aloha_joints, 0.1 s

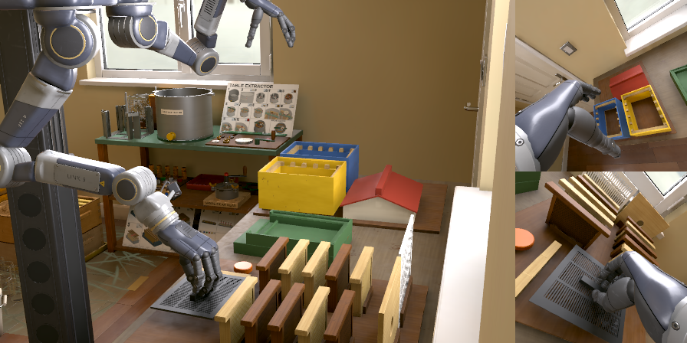R joints -14 -30 27 109 9 -41 6, 338 -319 57, 7 -3 -100, 96 -26 7, 8, tips 15 35 123, 21 57 125, 5 57 125, -13 57 121, -27 54 109. L joints 61 74 -34 110 65 -115 22, 431 331 472, 0 0 -100, -100 0 0, 96, tips 15 12 123, 21 -106 124, 4 -106 125, -13 -107 122, -28 -104 102. Torso joints 727. Base. Camera 558 -1379 605, -9 95 -28, 100 9 -2
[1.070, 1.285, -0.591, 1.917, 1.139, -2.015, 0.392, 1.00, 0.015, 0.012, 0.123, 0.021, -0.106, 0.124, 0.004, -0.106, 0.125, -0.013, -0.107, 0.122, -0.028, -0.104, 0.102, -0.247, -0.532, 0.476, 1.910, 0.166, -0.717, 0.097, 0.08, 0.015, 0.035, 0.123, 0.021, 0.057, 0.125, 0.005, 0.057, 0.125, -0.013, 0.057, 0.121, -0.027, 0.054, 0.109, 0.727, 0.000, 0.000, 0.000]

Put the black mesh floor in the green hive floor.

[1.070, 1.284, -0.591, 1.917, 1.138, -2.014, 0.391, 1.00, 0.015, 0.012, 0.123, 0.021, -0.106, 0.124, 0.004, -0.106, 0.125, -0.013, -0.107, 0.122, -0.028, -0.104, 0.102, -0.234, -0.527, 0.450, 1.920, 0.138, -0.726, 0.117, 0.00, 0.016, 0.046, 0.119, 0.020, 0.050, 0.122, 0.005, 0.053, 0.123, -0.013, 0.057, 0.121, -0.028, 0.054, 0.109, 0.727, 0.000, 0.000, 0.000]
